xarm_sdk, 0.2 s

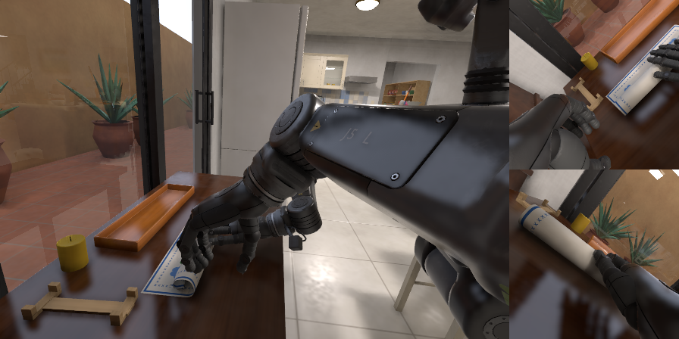R 499 33 757, 45 7 -89, 88 15 46, 30, tips 56 104 74, 27 144 96, 4 153 102, -18 145 97, -40 125 83. L 433 241 913, 0 0 -100, -100 5 0, 40, tips 15 -19 124, 21 -74 125, 4 -74 125, -13 -75 122, -27 -76 110. Base. Camera 331 531 1145, 21 -94 -28, -97 -23 6
right.set_servo_cartesian([498.7, 32.7, 757.1, 152.8, 0.2, 99.7])
right.set_gripper_position(266)
right.move_thumb(55.9, 103.9, 74.2)
right.move_index(26.9, 144.3, 96.0)
right.move_middle(4.3, 153.5, 101.9)
right.move_ring(-17.9, 145.1, 97.4)
right.move_little(-40.1, 124.5, 82.9)
left.set_servo_cartesian([433.2, 241.1, 912.8, 179.9, -0.1, -92.9])
left.set_gripper_position(356)
left.move_thumb(15.1, -19.1, 124.3)
left.move_index(21.1, -74.3, 125.1)
left.move_middle(3.8, -74.2, 125.1)
left.move_ring(-12.7, -74.9, 121.5)
left.move_little(-27.3, -76.4, 109.5)
base.move(0.0, 0.0, 0.0)

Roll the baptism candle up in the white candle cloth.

right.set_servo_cartesian([534.5, 39.6, 756.9, 153.0, -0.1, 99.8])
right.set_gripper_position(264)
right.move_thumb(55.1, 103.2, 75.0)
right.move_index(26.6, 143.1, 97.3)
right.move_middle(4.2, 153.6, 101.7)
right.move_ring(-17.9, 145.0, 97.6)
right.move_little(-39.9, 122.8, 85.3)
left.set_servo_cartesian([433.4, 240.8, 912.9, 179.9, -0.1, -92.9])
left.set_gripper_position(358)
left.move_thumb(14.8, -18.7, 124.0)
left.move_index(21.0, -75.0, 125.1)
left.move_middle(4.5, -74.5, 125.0)
left.move_ring(-12.4, -74.5, 121.5)
left.move_little(-27.2, -76.6, 109.5)
base.move(0.2, -0.1, 0.0)
